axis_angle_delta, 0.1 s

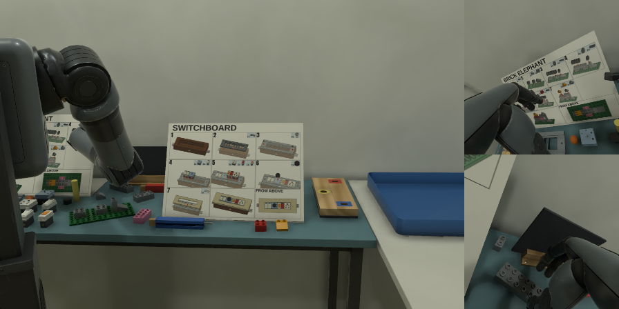R 640 -348 826, -2 0 -100, 54 -84 -1, 41, tips 17 18 123, 26 75 124, 6 76 125, -13 40 66. L 604 -59 1043, 0 0 -100, -100 0 0, 96, tips 17 13 122, 29 -106 123, 6 -107 125, -18 -107 121. Base. Camera -830 -177 1286, 89 -36 -27, -38 -92 -3

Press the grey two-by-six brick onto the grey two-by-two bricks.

right position: 0.7 -0.4 -0.1; rotation: -0.34 -0.28 -0.90 1.1; gripper: 4.1; thumb: 0.0 0.0 0.0; index: 0.0 0.0 0.0; middle: 0.0 -0.1 0.0; ring: 0.0 -0.1 0.0
left position: -0.1 0.0 0.0
base: 0.0 0.0 0.0
